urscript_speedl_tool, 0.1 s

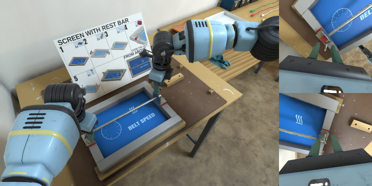R 72 547 483, 0 100 0, 46 0 89, 37. L -194 547 270, 0 100 0, 96 0 -30, 37. Base. Camera 1532, -1 77 64, 100 2 0

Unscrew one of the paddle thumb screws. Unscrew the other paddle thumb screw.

speedl(in_tool([-0.001, 0.002, -0.005, 0.00, 0.00, -0.06]), a=5) # right
rq_move(255) # right
speedl(in_tool([0.004, -0.007, 0.002, 0.00, 0.00, 0.03]), a=5) # left
rq_move(255) # left
set_base([0.000, 0.000, 0.00])
